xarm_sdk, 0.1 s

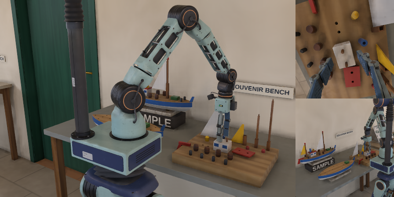R 456 -216 76, 0 0 -100, 100 0 0, 68. Base. Camera -812 -680 609, 79 55 -26, 57 -82 -1
arm.set_servo_cartesian([456.3, -215.7, 76.4, 179.9, -0.2, 90.0])
arm.set_gripper_position(421)
base.move(0.0, 0.0, 0.0)

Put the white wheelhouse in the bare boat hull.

arm.set_servo_cartesian([455.7, -215.4, 48.7, 179.8, -0.1, 90.0])
base.move(-0.1, 0.1, 0.0)
